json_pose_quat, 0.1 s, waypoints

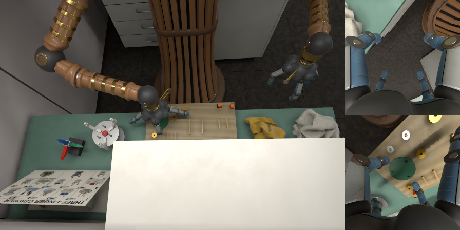R 499 -134 55, 0 0 -100, 99 13 0, 98, tips 0 -59 178, 143 0 160, 0 59 179, -144 0 159. L 340 500 109, 0 0 -100, -1 -100 0, 150, tips 0 85 179, 85 0 179, 0 -84 179, -84 0 179. Base. Camera 861 50 1125, -33 -10 -94, -1 99 -10
{"right": {"position": [0.499, -0.134, 0.055], "rotation": [0.001, -0.660, -0.751, -0.002], "gripper": 0.098, "thumb": [0.000, -0.059, 0.178], "index": [0.143, 0.000, 0.160], "middle": [0.000, 0.059, 0.179], "ring": [-0.144, 0.000, 0.159]}, "left": {"position": [0.340, 0.500, 0.109], "rotation": [0.001, 1.000, -0.003, 0.000], "gripper": 0.150, "thumb": [0.000, 0.085, 0.179], "index": [0.085, 0.000, 0.179], "middle": [0.000, -0.084, 0.179], "ring": [-0.084, 0.000, 0.179]}, "base": [0.000, 0.000, 0.000]}

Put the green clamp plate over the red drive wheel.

{"right": {"position": [0.500, -0.134, 0.039], "rotation": [0.000, -0.663, -0.749, -0.003], "thumb": [0.000, -0.059, 0.179], "index": [0.147, 0.000, 0.157], "ring": [-0.147, 0.000, 0.157]}, "left": {"position": [0.341, 0.500, 0.108], "rotation": [0.000, 1.000, -0.003, 0.000], "gripper": 0.149, "index": [0.084, 0.000, 0.179], "middle": [0.000, -0.085, 0.179], "ring": [-0.085, 0.000, 0.179]}, "base": [0.000, 0.000, 0.001]}
